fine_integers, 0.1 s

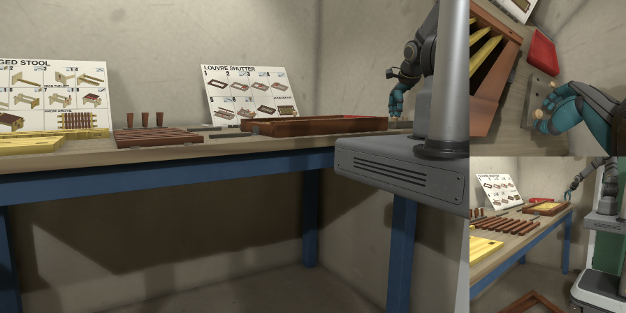R 455 -252 851, 0 0 -100, 91 -41 0, 31, tips 12 18 104, 18 61 106, 4 61 105. Base. Camera -389 582 893, 94 -29 -17, -30 -95 -2
45479,-25214,85096,-26404,-16996,-15,3070,1250,1768,10433,1751,6103,10553,371,6093,10485,0,0,0

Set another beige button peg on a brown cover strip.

45550,-25212,84235,-26416,-16990,-9,3067,1260,1777,10434,1748,6109,10551,374,6099,10481,-13,0,5
